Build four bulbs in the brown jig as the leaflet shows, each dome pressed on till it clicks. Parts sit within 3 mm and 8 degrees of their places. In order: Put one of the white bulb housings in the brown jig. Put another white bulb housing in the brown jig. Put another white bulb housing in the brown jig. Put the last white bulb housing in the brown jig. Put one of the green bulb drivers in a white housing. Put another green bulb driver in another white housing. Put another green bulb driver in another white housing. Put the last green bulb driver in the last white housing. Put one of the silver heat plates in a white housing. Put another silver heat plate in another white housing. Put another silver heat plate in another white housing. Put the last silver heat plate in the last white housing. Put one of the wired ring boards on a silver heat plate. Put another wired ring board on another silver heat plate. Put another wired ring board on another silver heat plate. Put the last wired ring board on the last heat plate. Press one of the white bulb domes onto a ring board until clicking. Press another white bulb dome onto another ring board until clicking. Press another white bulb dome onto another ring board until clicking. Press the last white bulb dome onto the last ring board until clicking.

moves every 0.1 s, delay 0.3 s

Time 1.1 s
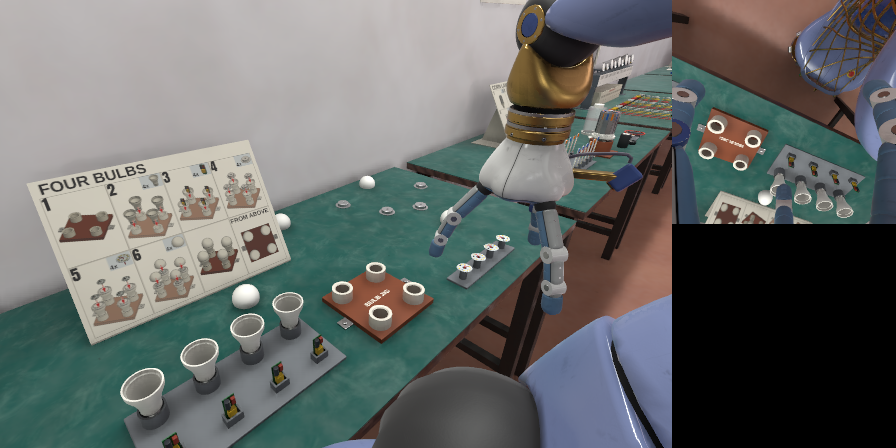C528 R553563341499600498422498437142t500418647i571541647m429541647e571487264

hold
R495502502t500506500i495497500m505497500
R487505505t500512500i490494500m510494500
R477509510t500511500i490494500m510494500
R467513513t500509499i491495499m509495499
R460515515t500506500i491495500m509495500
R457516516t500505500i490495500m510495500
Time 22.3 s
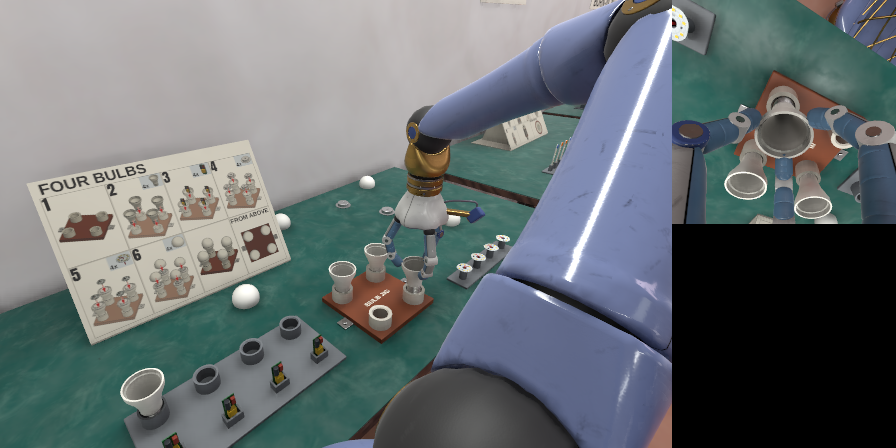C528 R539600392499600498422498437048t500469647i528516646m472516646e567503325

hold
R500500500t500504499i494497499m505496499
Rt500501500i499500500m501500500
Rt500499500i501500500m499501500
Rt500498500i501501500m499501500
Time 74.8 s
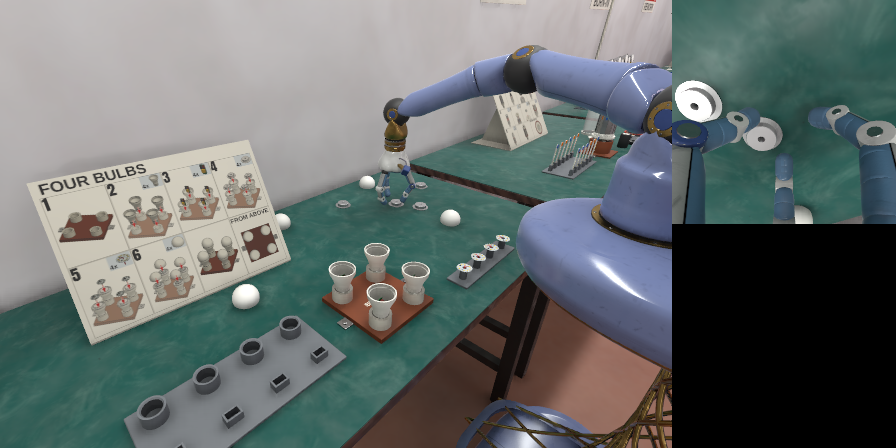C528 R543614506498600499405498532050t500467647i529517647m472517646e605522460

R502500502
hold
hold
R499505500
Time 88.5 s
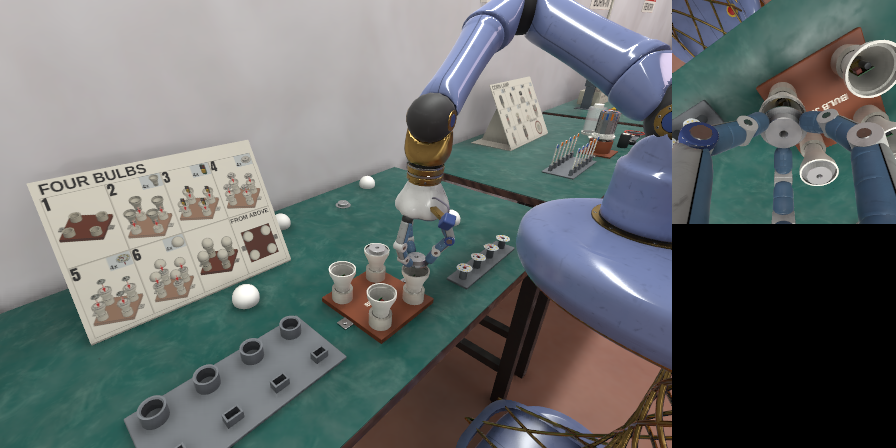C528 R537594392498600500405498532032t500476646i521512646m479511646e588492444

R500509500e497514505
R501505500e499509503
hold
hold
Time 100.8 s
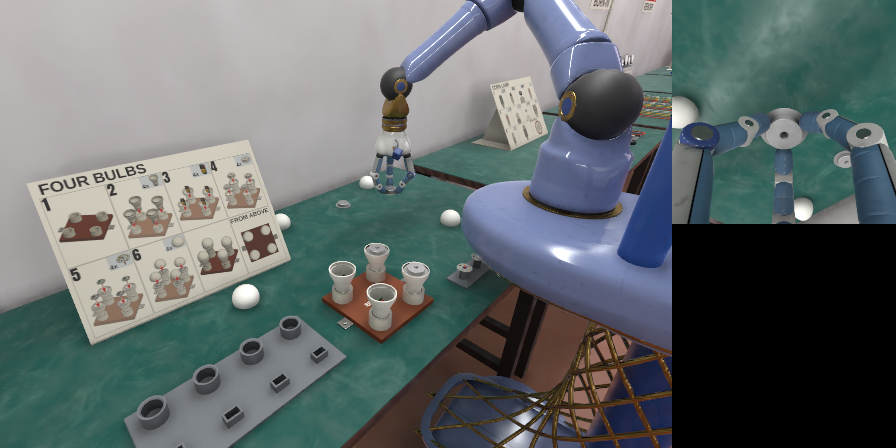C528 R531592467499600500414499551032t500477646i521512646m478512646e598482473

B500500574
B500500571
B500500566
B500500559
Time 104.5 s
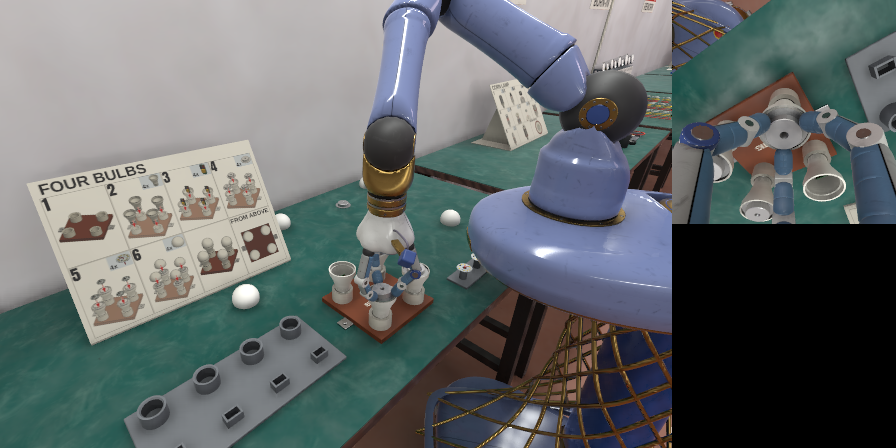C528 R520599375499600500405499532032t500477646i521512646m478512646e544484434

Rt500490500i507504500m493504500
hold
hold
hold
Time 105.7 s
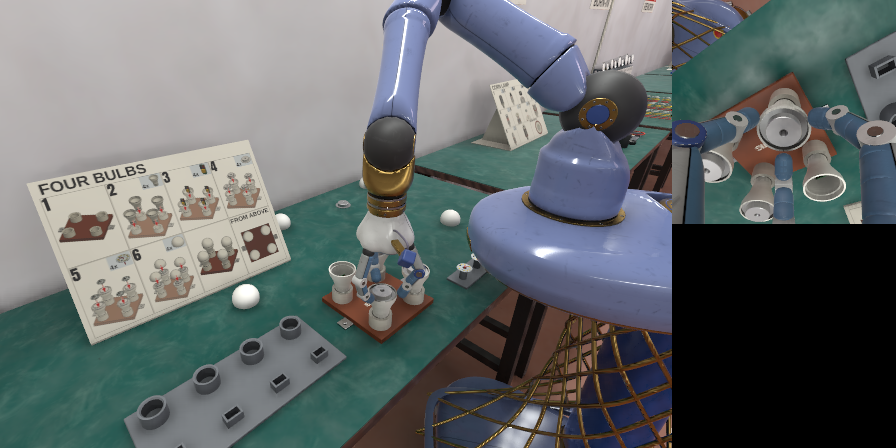C528 R519598375499600500405499532050t500467646i528516646m471516646e544484434

R514481525
R521490536
R525500543
R526506544
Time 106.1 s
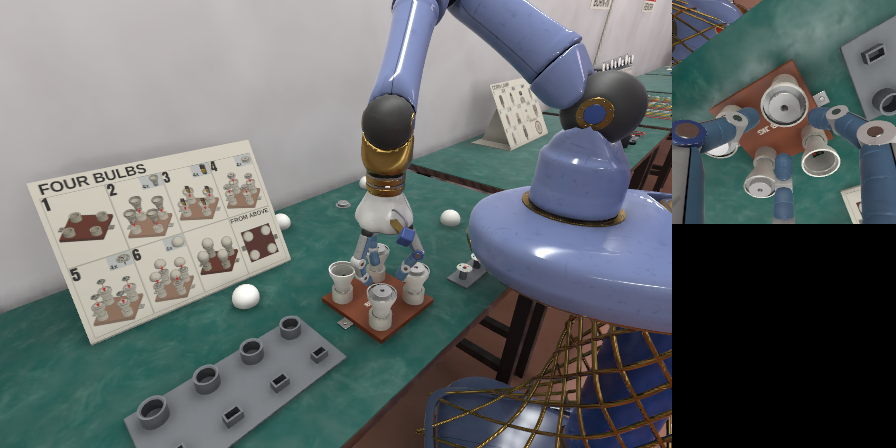C528 R519590382498600500405499532050t500467646i528516646m471516646e552479439

R526508544
R526508544
R526508545
R526509544
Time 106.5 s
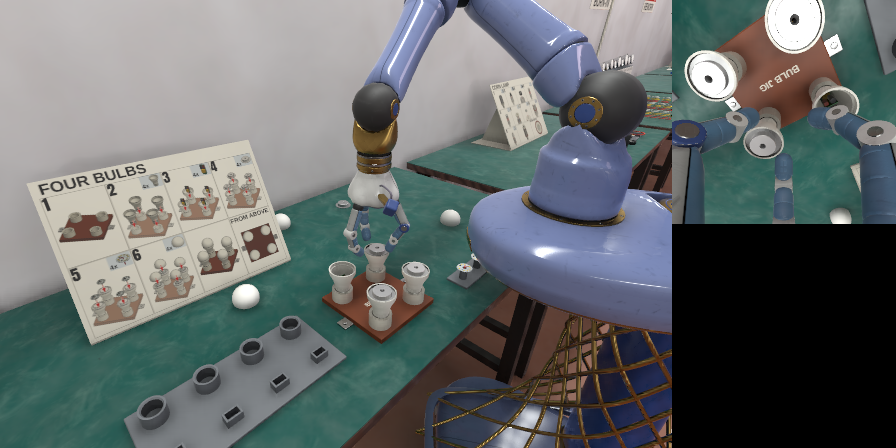C528 R516592404499600499405499532050t500467646i528516646m471516646e563481452

R527509544
R526508544
R526508544
R526509545
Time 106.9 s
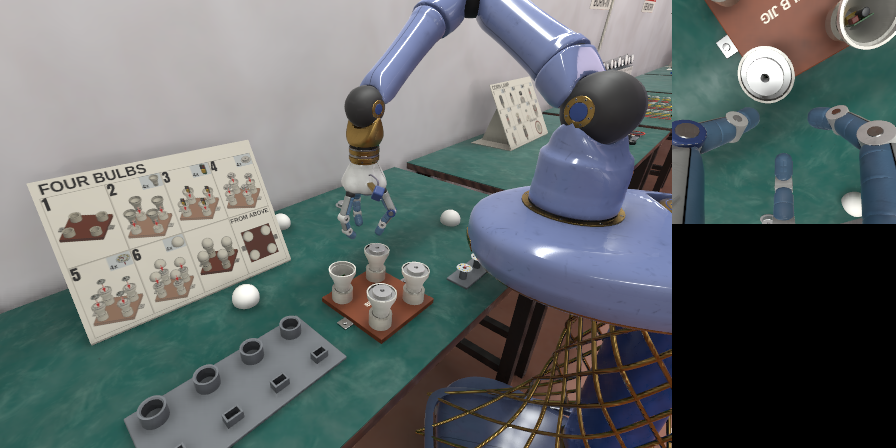C528 R513596427499600499405499532050t500467646i528516646m471516646e572486461

R526508545
R525508544
R525508544
R526509544
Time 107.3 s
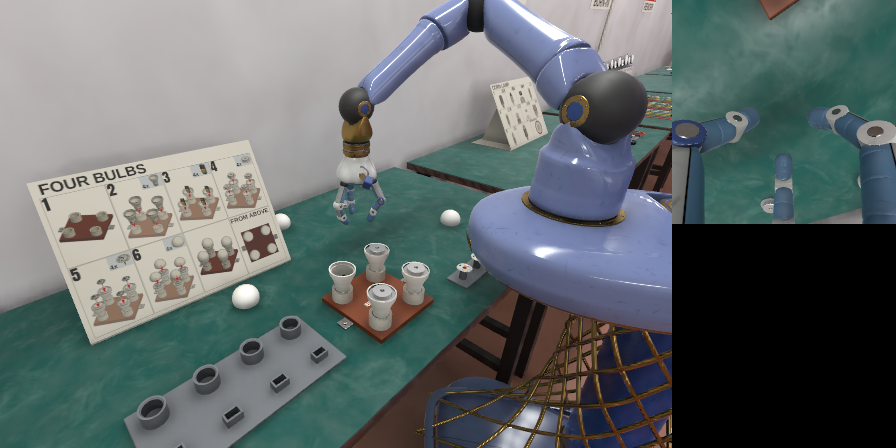C528 R511600450499600499405500532050t500467646i528516646m471516646e578492468

R526509544
R526509544
R526509544
R525509545
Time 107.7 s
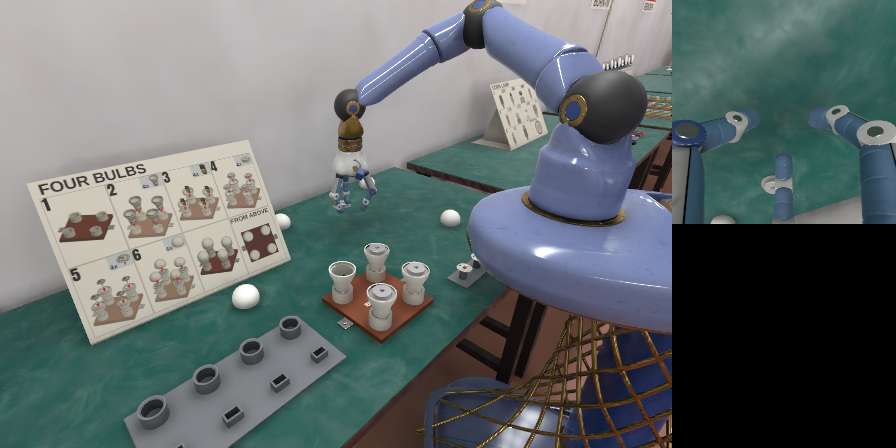C528 R508604473499600499405500532050t500467646i528516646m471516646e580501473

R524509545
R523509542
R520510538
R514511527
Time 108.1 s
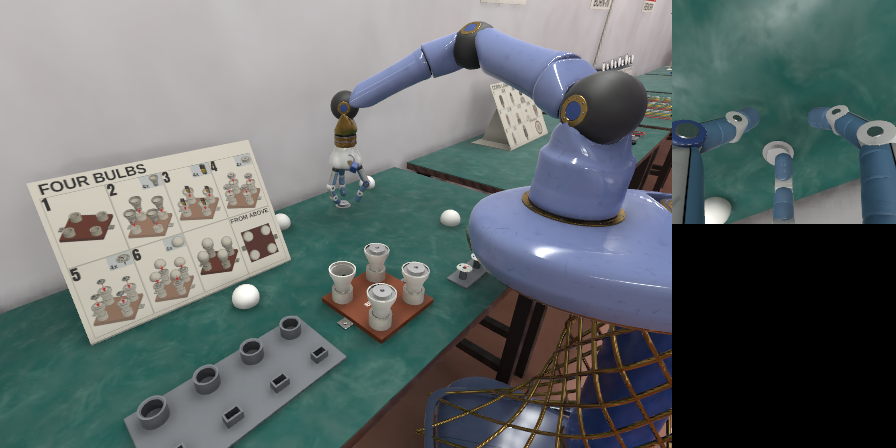C528 R506608495499600498405500532050t500467646i528516646m471516646e578513476

R508511516
R503507507
R500502502
hold
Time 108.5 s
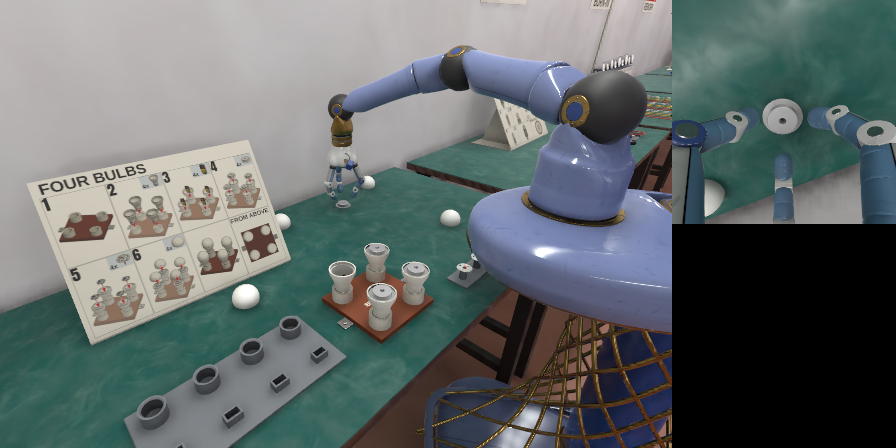C528 R504613509499600499405500532050t500467646i528516646m471516646e573523475

hold
R500506499
R499512497
R499514498
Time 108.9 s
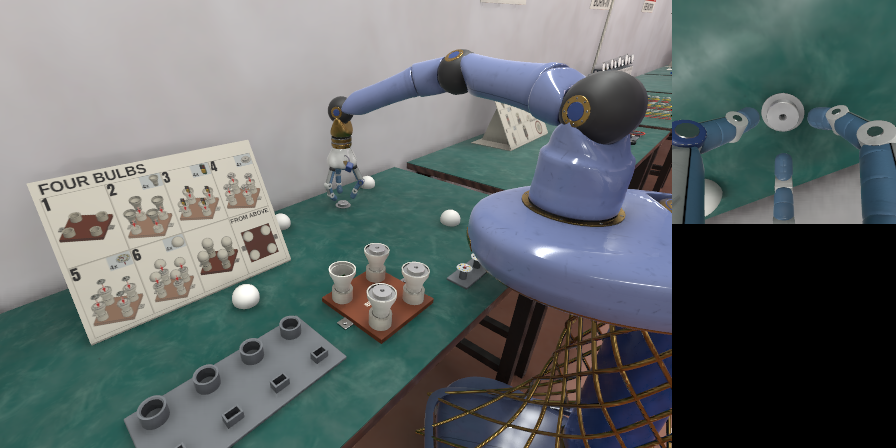C528 R504613510499600500405499532050t500467646i528516646m471516646e572523475

R500513499
R500508500e497501500
hold
hold
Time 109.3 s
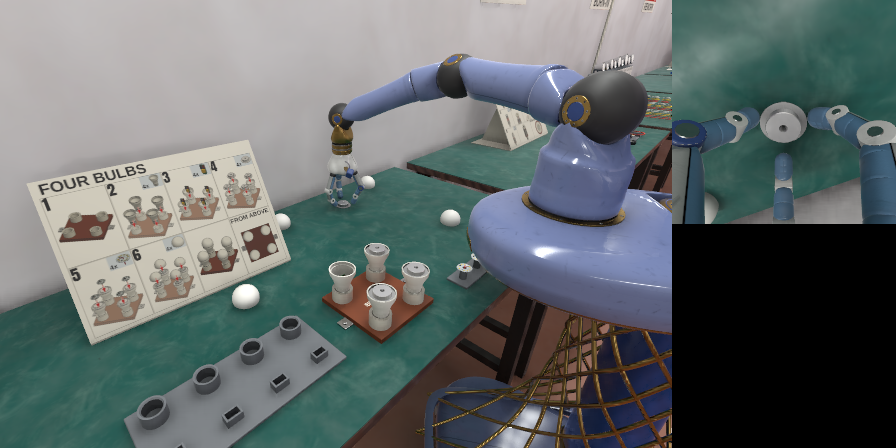C528 R504619509499600500405499532050t500467646i528516646m471516646e572526475

hold
Rt500505500i496498500m505498500
Rt500510500i491495500m509495500
Rt500511500i490495500m510495500
Rt500501500i498499500m502499500
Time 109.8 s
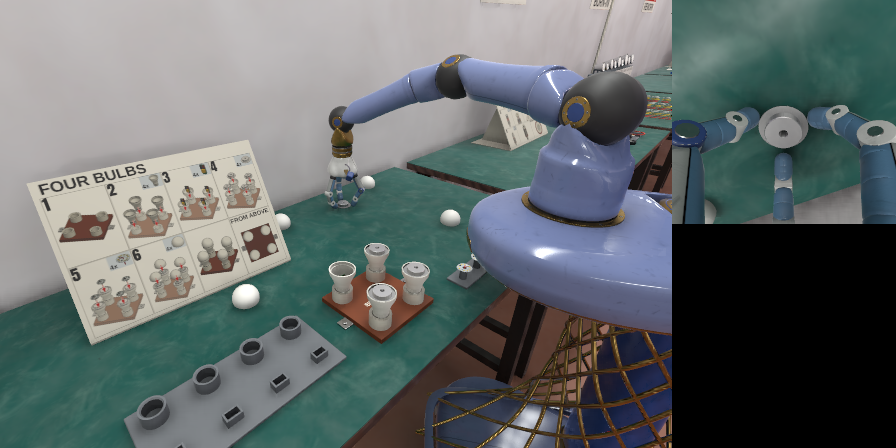C528 R504620509499600500405499532050t500467646i528516646m471516646e571526475

Rt500502499i496498499m503498499
hold
R498498497t500505499i495497499m504498499
R494493491m504498499
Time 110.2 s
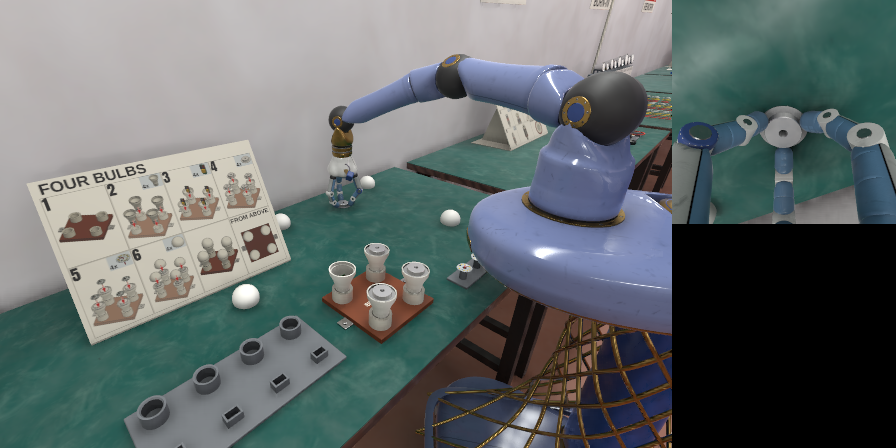C528 R504619509499600500405499532034t500474646i522513646m479512646e571525475

R487489482
R479488472t500503499
R473488466
R470488462
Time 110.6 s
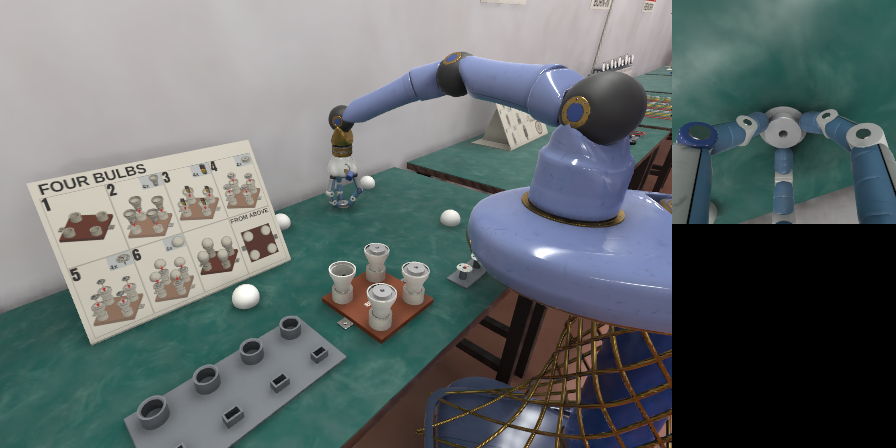C528 R504618506499600500405499532032t500476646i521512647m479512646e573521475

R470489460
R470489460
R469489460
R468489459
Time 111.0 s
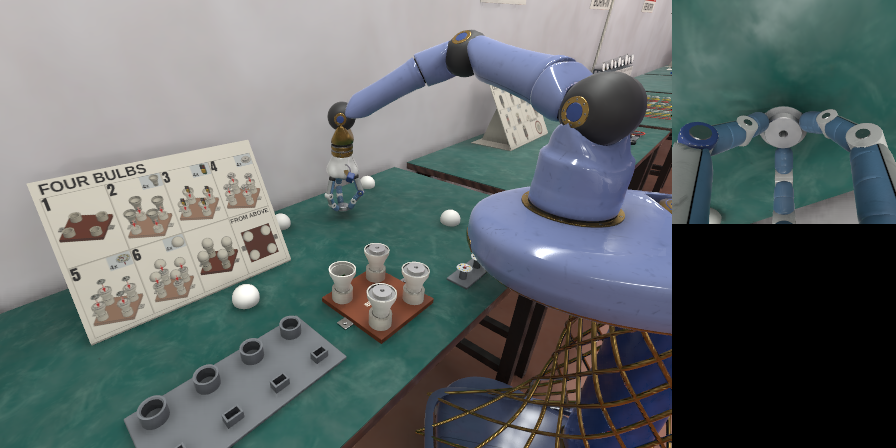C528 R504612486498600501405498532032t500476646i521512647m479512647e575509474

R468489460
R469489460
R469489461
R469488461
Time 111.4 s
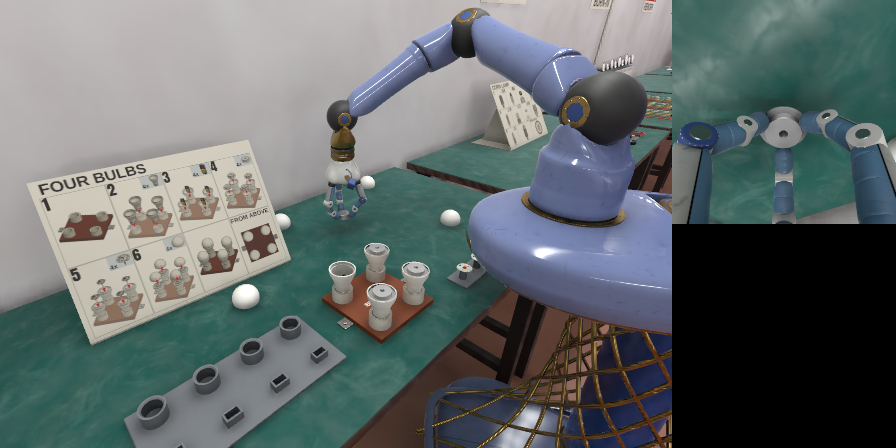C528 R504608464498600500405498532032t500476646i521512647m479512647e573500469

R469488460
R470488461
R470489462
R469489462
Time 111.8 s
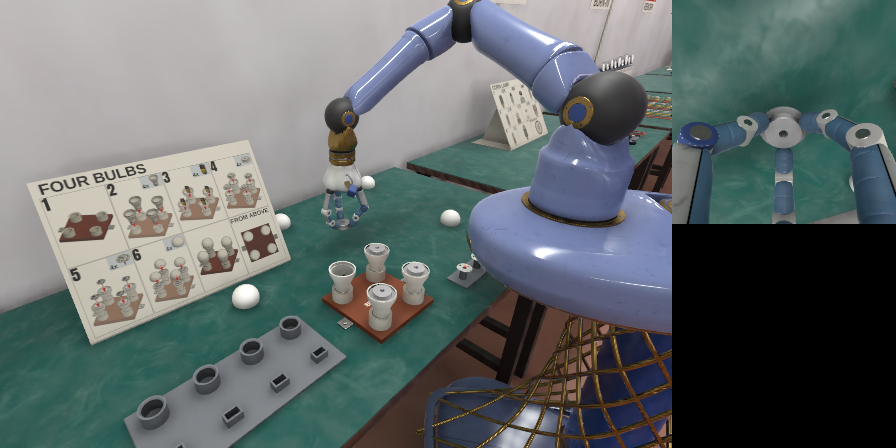C528 R503603442498600500405498532032t500476646i521512647m479512647e567493463

R469489461
R469488461
R470488462
R472490463
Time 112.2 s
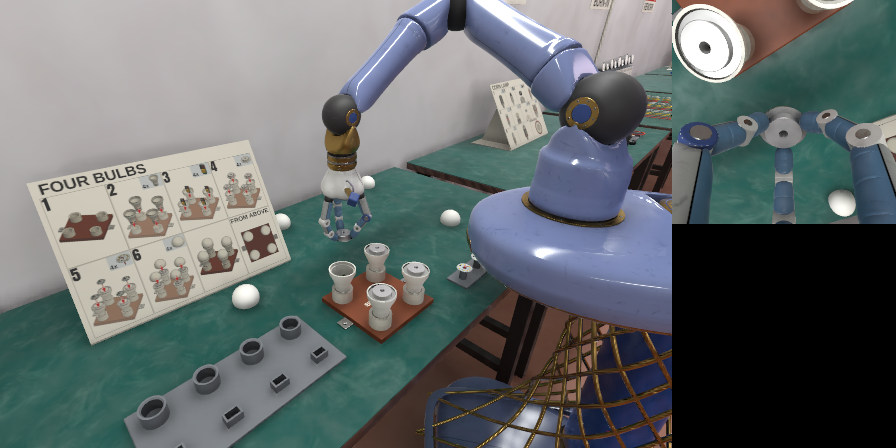C528 R503598420499600500405499532032t500476646i521512647m479512647e559488455

R477495470
R485502481
R492505490
hold
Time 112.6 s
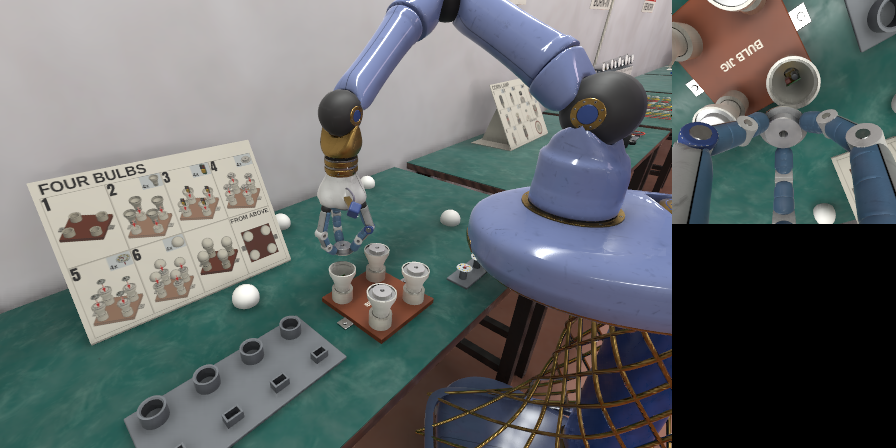C528 R503593399499600500405499532032t500476646i521512647m479512647e552486445

R500501500500500501500
R500500500
hold
R500502500
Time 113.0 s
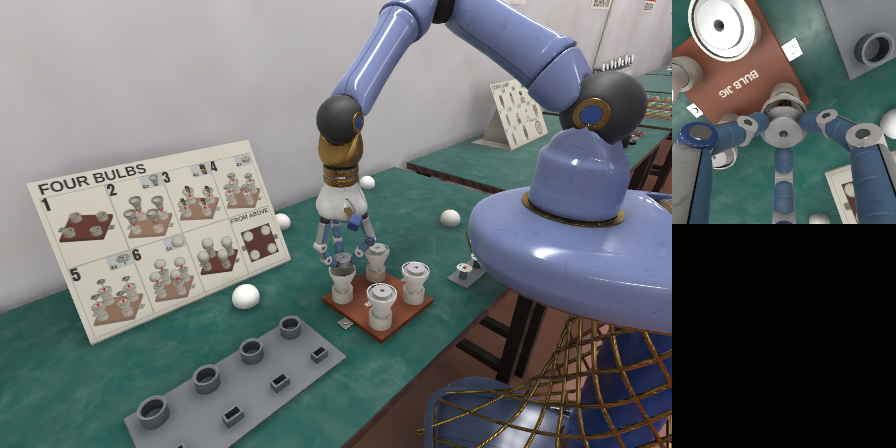C528 R502595394499600500405499532032t500476646i521512647m479512647e550486444

R500506501
R500509501
R500509500
R500507499
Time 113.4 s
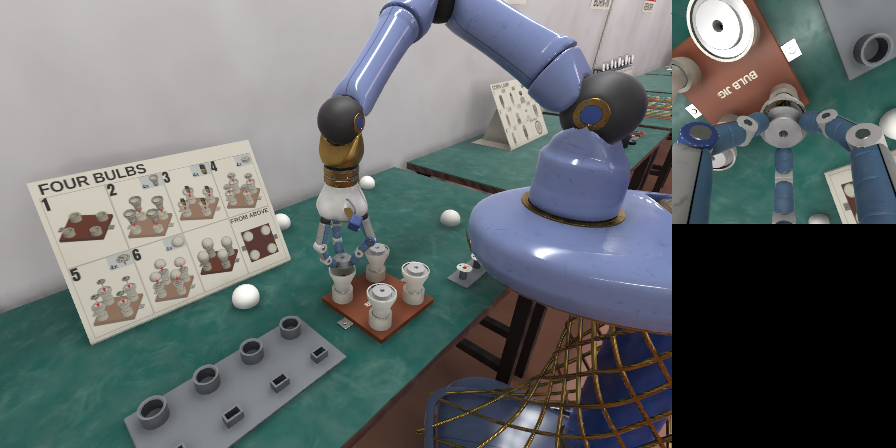C528 R502596394498600500405498532032t500476646i521512647m479512647e549487444

hold
R500500500
hold
hold
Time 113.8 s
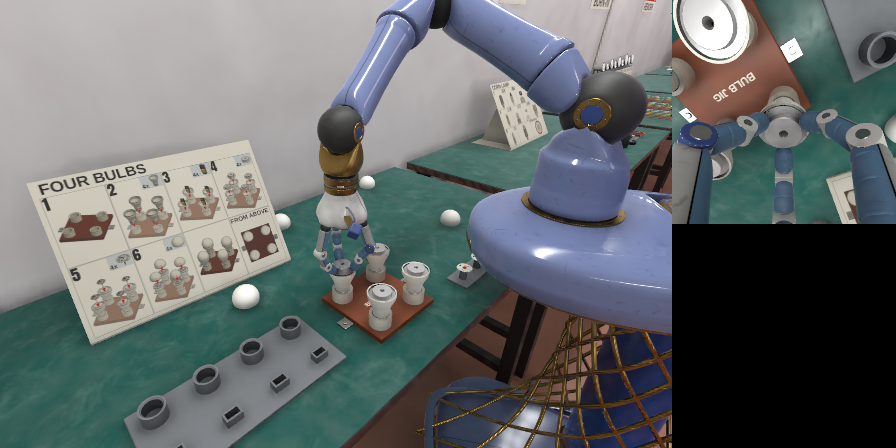C528 R502599394498600499405498532032t500476646i521512647m479512647e548489443

Rt500501499i497498498m503498498
Rt500497500i501501499m499501499
Rt500493501i506503500m494504500
Rt500492501i507504501m493505501
Ri506504501
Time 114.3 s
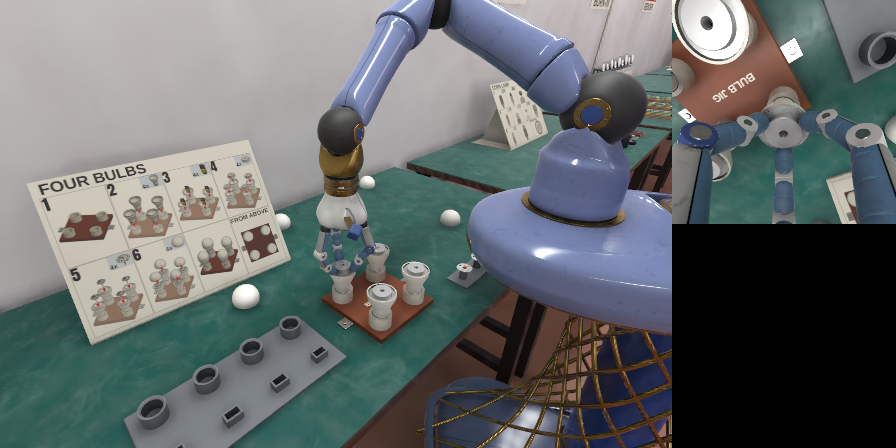C528 R502599394498600499405498532033t500476646i521512647m479512646e548489444

hold
hold
hold
hold
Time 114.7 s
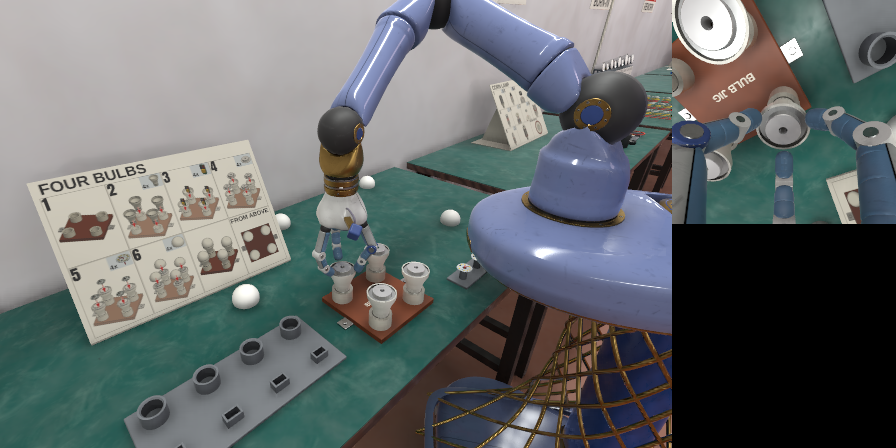C528 R502599394498600499405498532048t500468647i527516647m473516647e548489444

hold
R500492500t500502500i499499500m501499500
R500485500
R501483500
R500485500
R500491501
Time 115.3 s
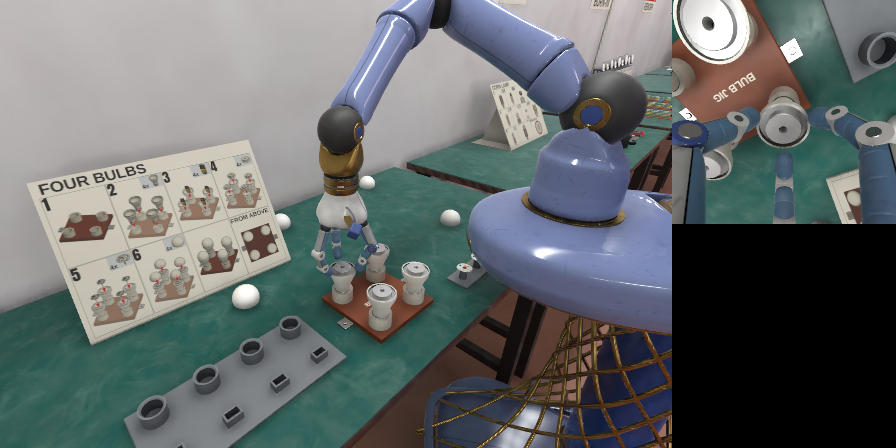C528 R502597394498600499405498532048t500468647i528516647m472516647e550487444

hold
hold
hold
B500502500
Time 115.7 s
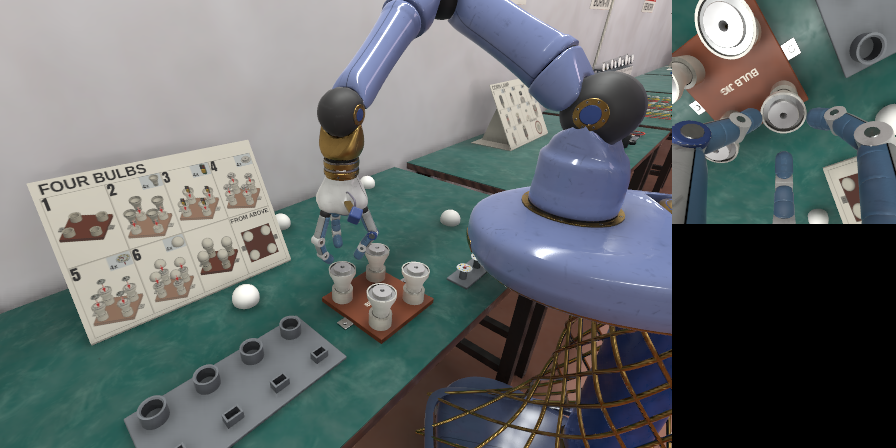C528 R502592394498600499405498532046t500469647i527516647m473516647e551485444

B500508500
B499516500
B499523500
B499530500
B498537500
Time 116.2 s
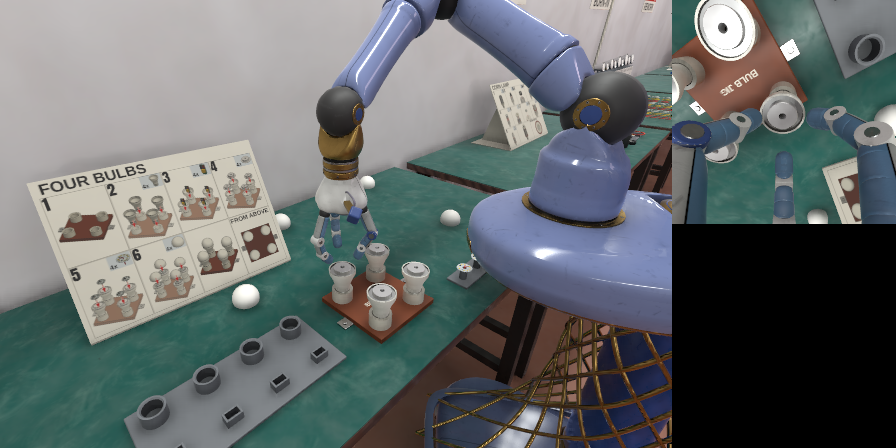C528 R502592392498600499405498532046t500469647i527516647m473516647e551485440

B498543500
B498546500
B498548500
B497550500
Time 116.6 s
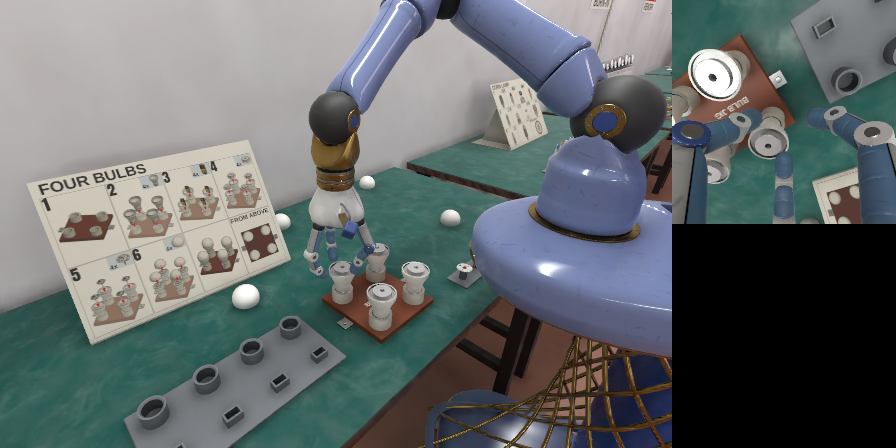C528 R499592377498600499405498532046t500469647i527516647m473516647e548485424

B497550500
B498547500
B498543500
B498539500
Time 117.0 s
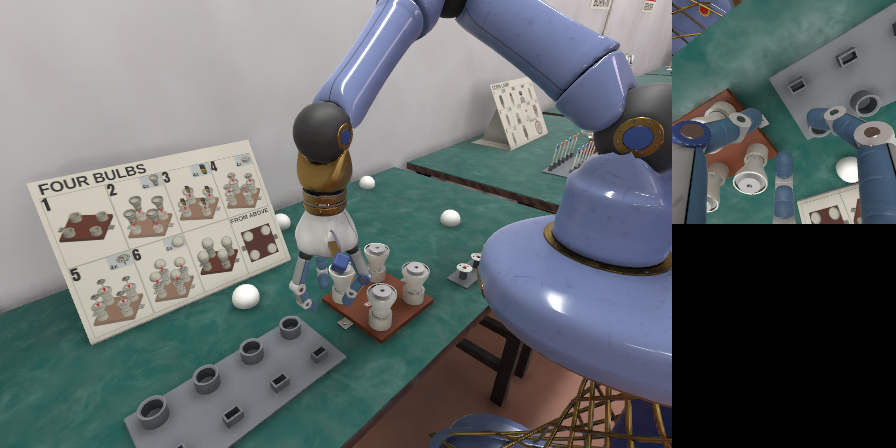C528 R495592353498600500405498532046t500469647i527516647m473516647e544485403

B499534500
B499526500
B499518500
B499510500
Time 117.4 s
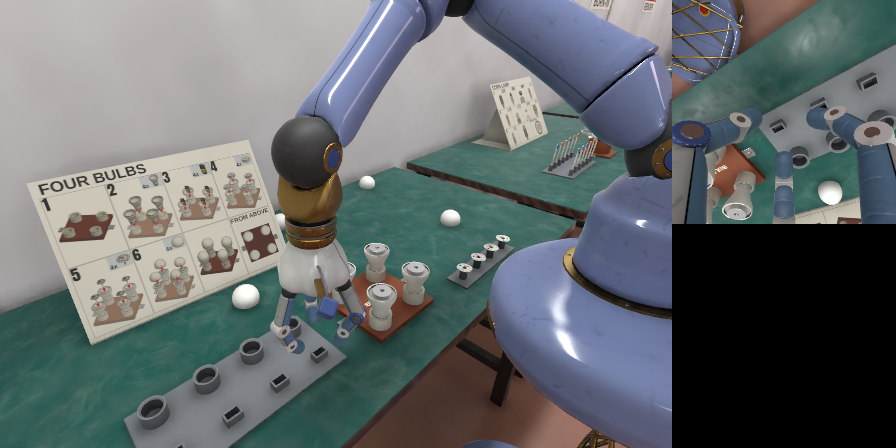C528 R492592337498600500405498532046t500469647i527516647m473516647e541485386

hold
hold
hold
hold
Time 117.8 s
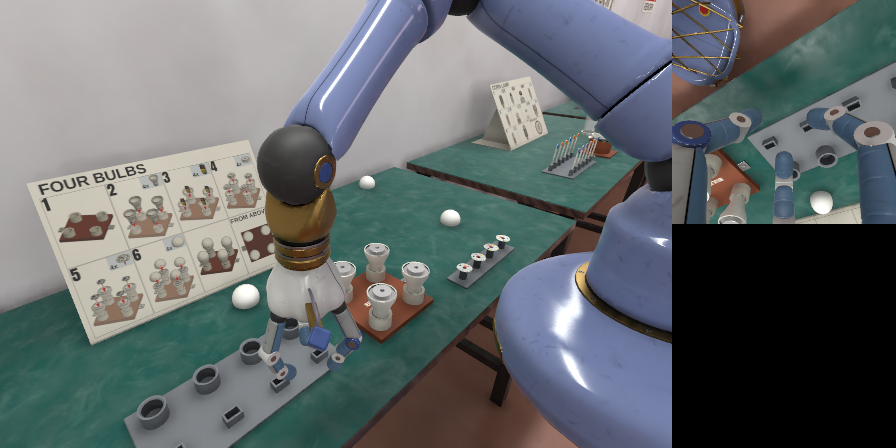C528 R491592330498600500405498532046t500469647i527516647m473516647e540485381

R506494501
R515489503500499500500
R529493507500498500500
R542500511500496500500
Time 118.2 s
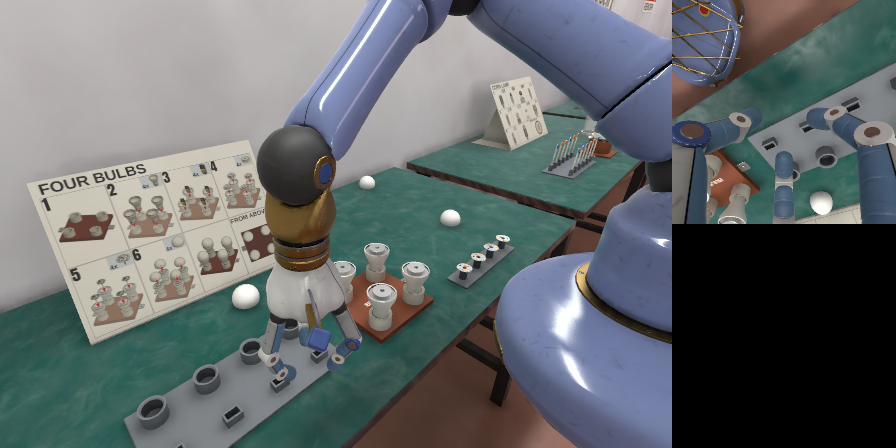C528 R492591331498600499405498532046t500469647i527516647m473516647e542484381

R549503512500496500500
R551504511500496499500
R552505511500495499500
R552505511499495499500
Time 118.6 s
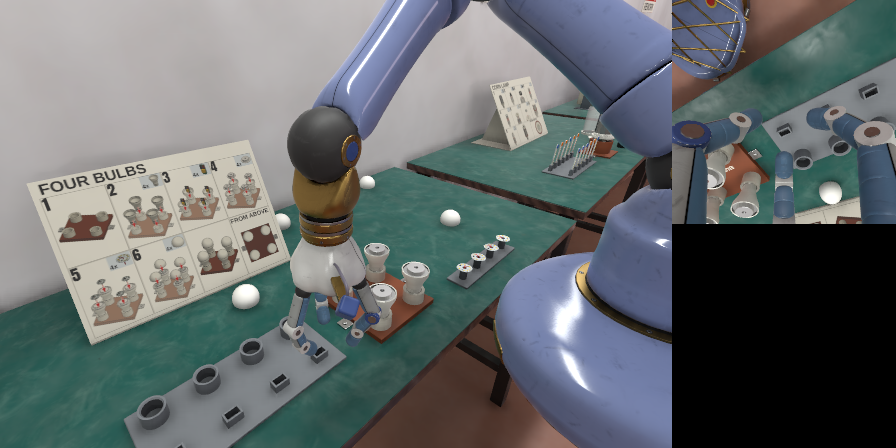C528 R501589343497600499404498528046t500469647i527516647m473516647e555479389

R553504511499495499500
R553505510500495499500
R552505509500495500500
R552504509500494500500
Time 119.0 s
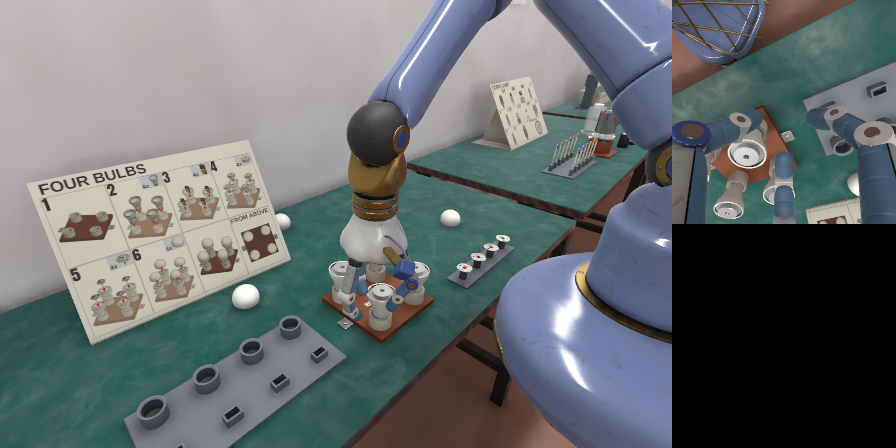C528 R517591360498600499402498521046t500469647i527516647m473516647e574477397

R553504508500494499500
R552504508500494499500
R552505508500495499500
R553505508500495499500
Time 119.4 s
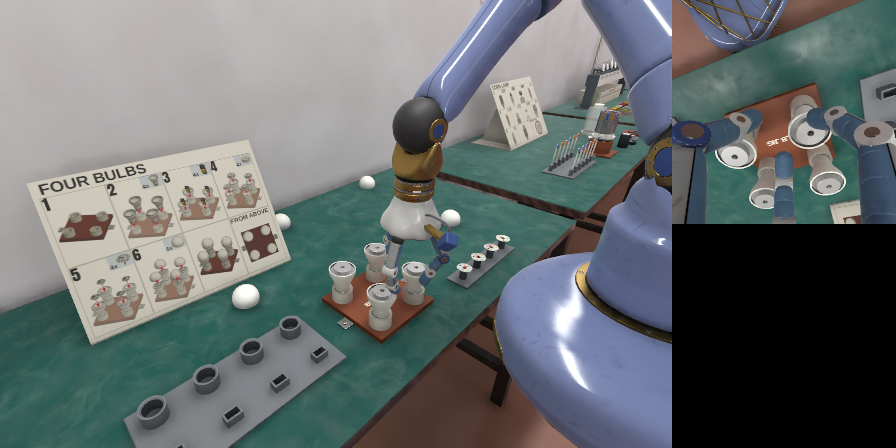C528 R533593378498600498401498512046t500469647i527516647m473516647e594476400

R553505508500494499500
R552505508501494499500
R553505507501495499500
R553505506500495499500
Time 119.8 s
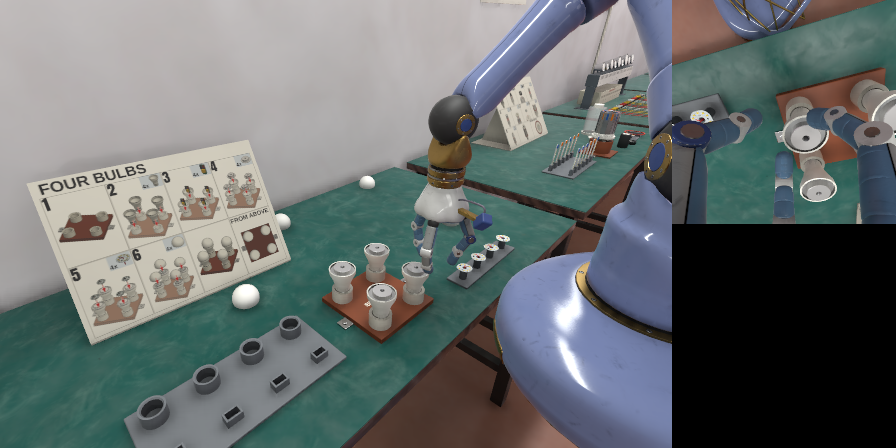C528 R550596395498600498400498503046t500469647i527516647m473516647e613478399

R553505505500494499500
R554504505500494499500
R554504505500495499500
R553505506500495499500
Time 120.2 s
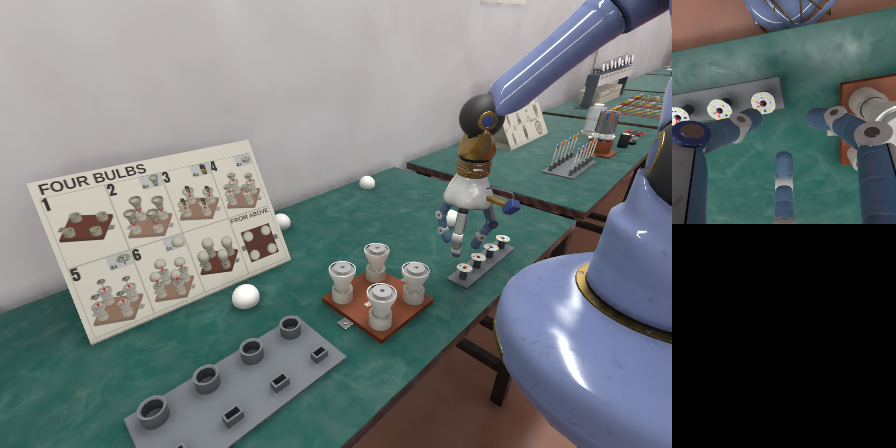C528 R567598411498600498400498495046t500469647i527516647m473516647e629482396

R552505505501495499500
R552505504501496499500
R550507503500496499500
R544511503500496499500
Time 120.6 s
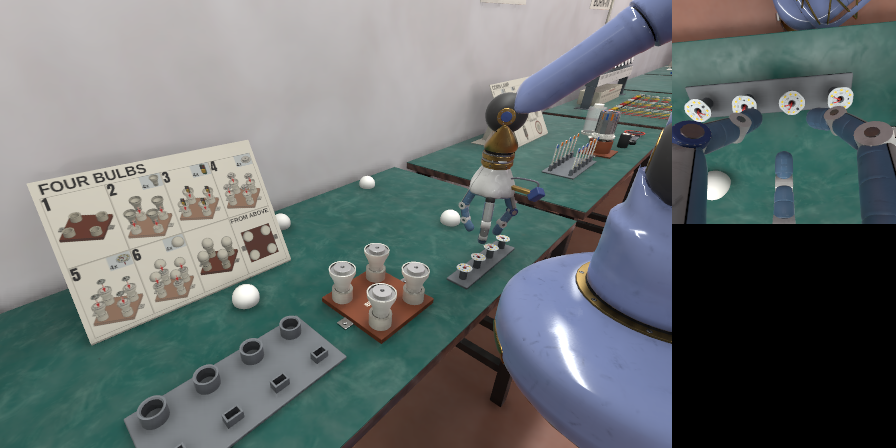C528 R585600428498600498401498486046t500469647i527516647m473516647e641488393

R527515502
R511517501500499499500
R503511501
hold
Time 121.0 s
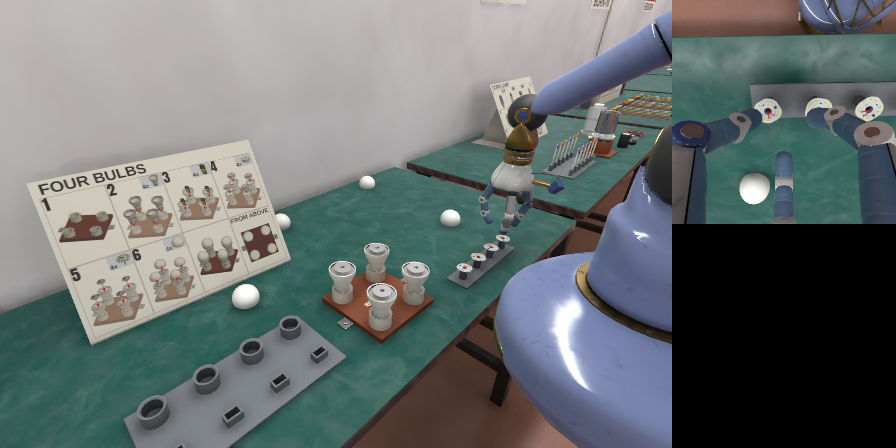C528 R601604441498600498402498481046t500469647i527516647m473516647e647496392

hold
hold
R498505500
R497510500
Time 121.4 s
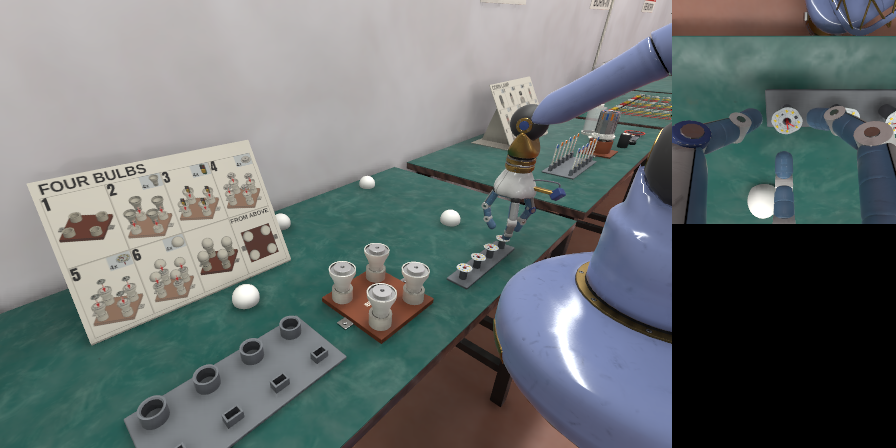C528 R602608442499600498402498480046t500469647i527516647m473516647e647498394

R497512500
R499511500
R500507500
hold
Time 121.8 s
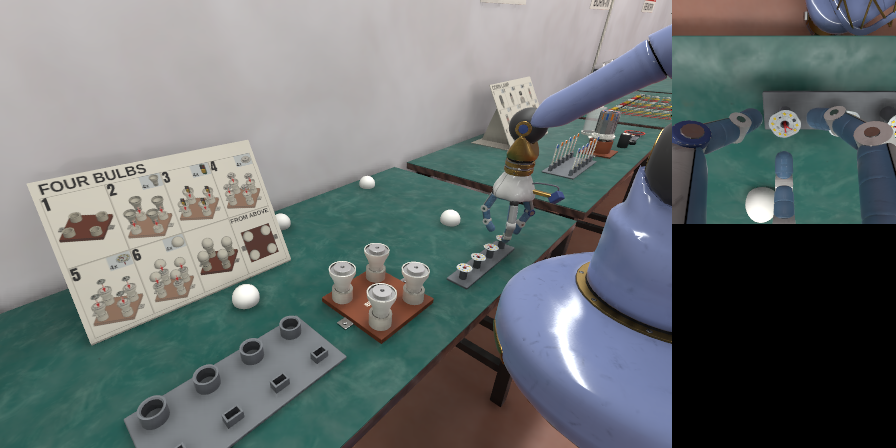C528 R601611441499600498402499480046t500469647i527516647m473516647e646500395

hold
hold
Rt500506500i495497500m505497500
hold
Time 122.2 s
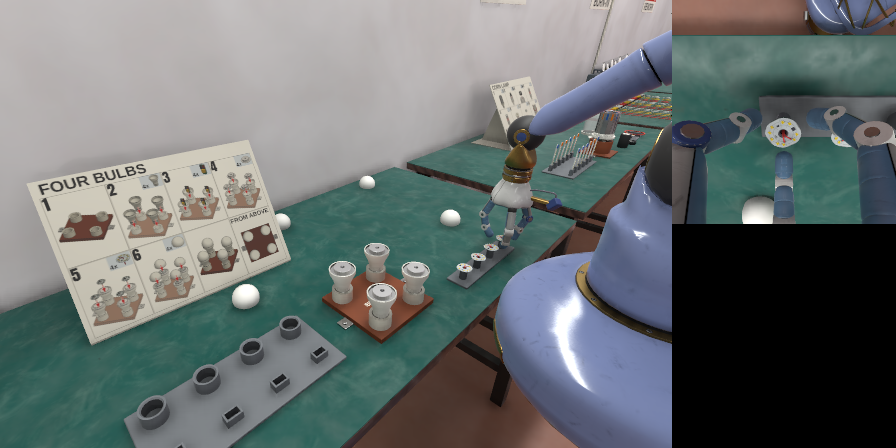C528 R601614441499600498402499480046t500469647i527516647m473516647e646501396

Rt500506500i495497500m505497500
Rt500505500i495497500m505497500
Rt500503499i497498499m503498499
Rt500503499i497498499m503498499
Rt500503499i497498499m503498499
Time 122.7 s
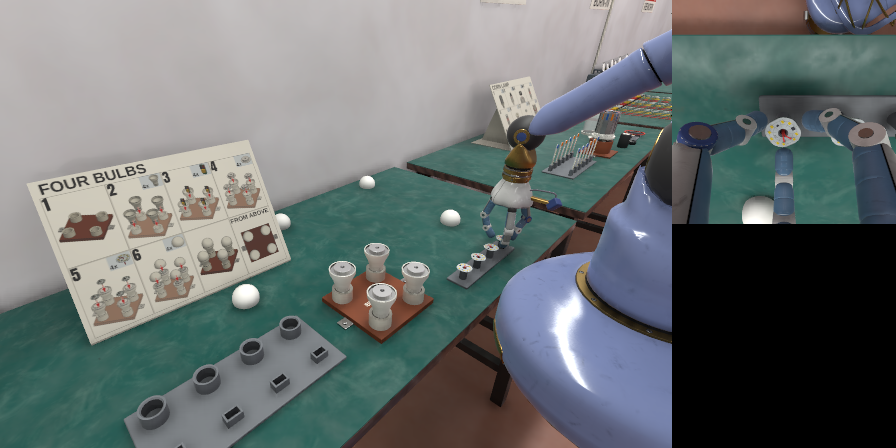C528 R601614441499600499402499480035t500476647i522513647m478513647e646501396

hold
R500496500
R500490500m502499499
R499484500
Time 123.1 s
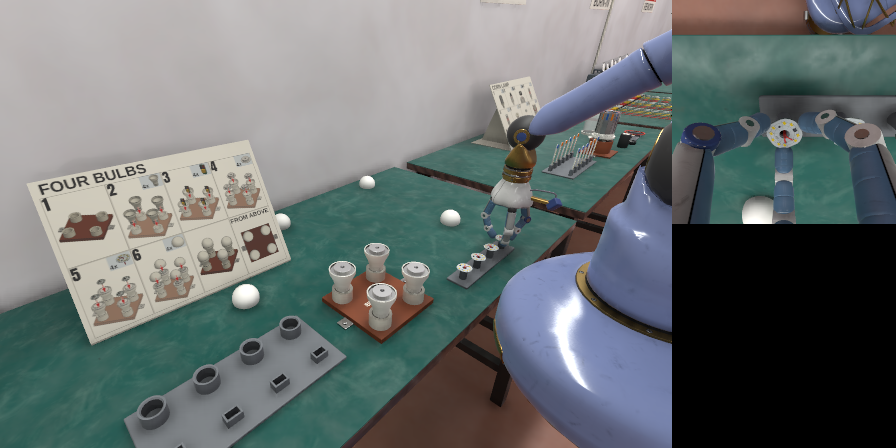C528 R601614441499600499402499480030t500478646i520512647m480511647e646501396

R497479500
R488477503
R472476508
R458480512
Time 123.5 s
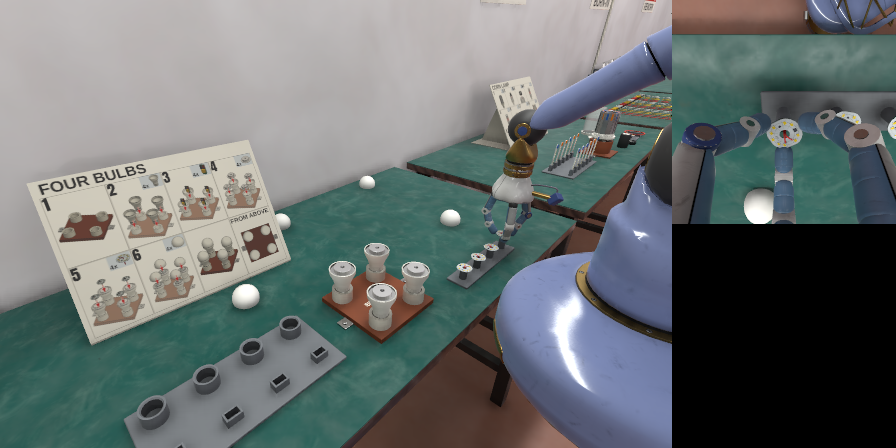C528 R601608441499600499402499480029t500478647i520512647m480511646e646497393

R452486514
R449491515
R448492515
R447493515
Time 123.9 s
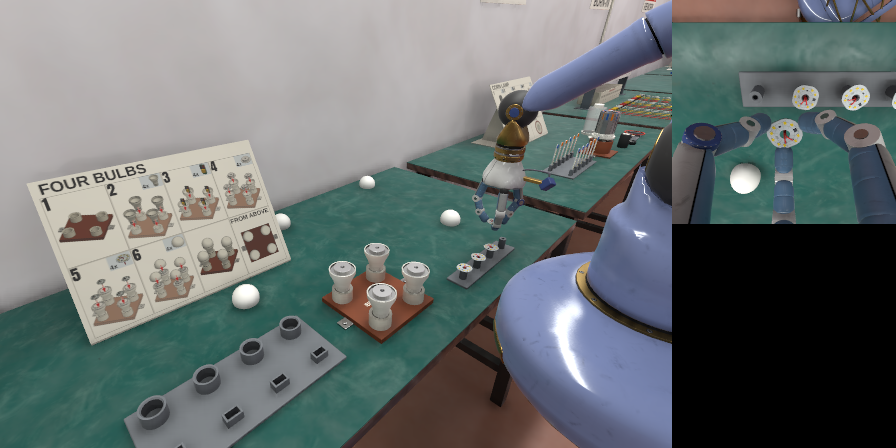C528 R588599436499600499402499480029t500478647i520512647m480511646e639490395

R448494515
R448494515
R448494515
R448494515
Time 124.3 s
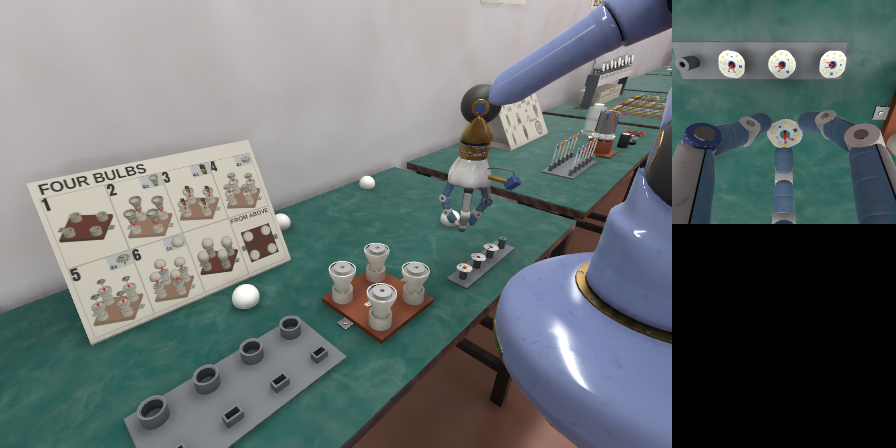C528 R565596427499600499402499480029t500478647i520512647m480511646e625487401

R448493515
R449494515
R451495514
R459499511
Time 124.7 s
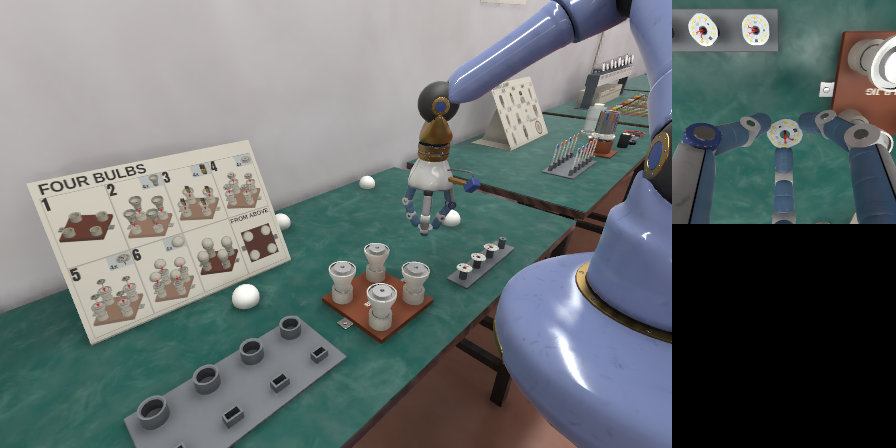C528 R542593418499600499402499480029t500478647i520512647m480511646e608486406

R472505507
R485506504
hold
R499500500
